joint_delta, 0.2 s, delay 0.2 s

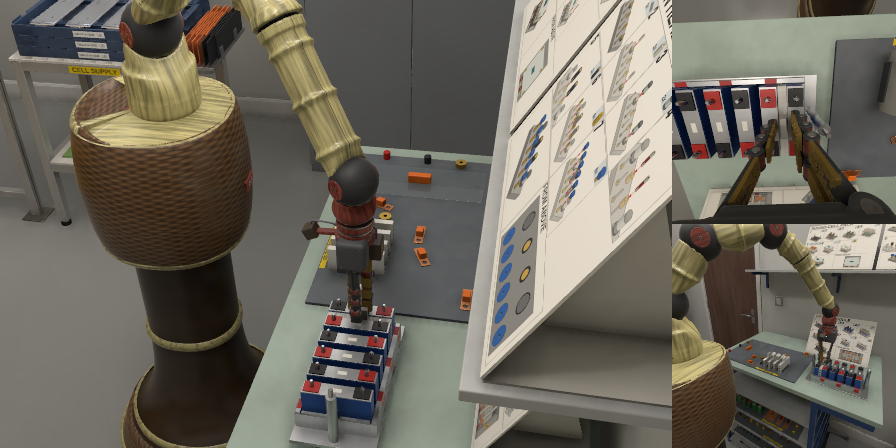R joints 42 36 32 73 0 39 -38, 519 -433 111, 0 0 -100, 6 100 0, 22. Torso joints 407. Base. Camera 706 -1544 1136, -16 79 -59, 99 16 -4

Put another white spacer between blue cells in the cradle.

R500490497504500509500500
